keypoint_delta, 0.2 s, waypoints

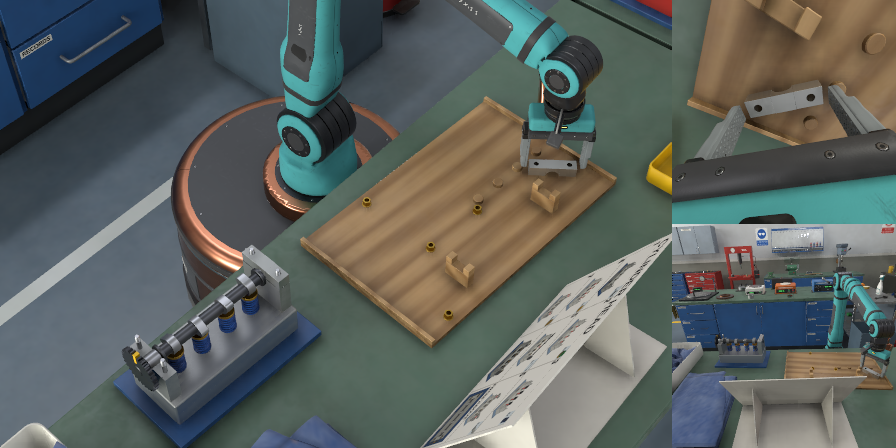R 361 1491 1398, 0 100 0, -100 0 7, 96. Camera 1533, -2 77 64, 100 2 0

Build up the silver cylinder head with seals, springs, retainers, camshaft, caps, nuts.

R500506499
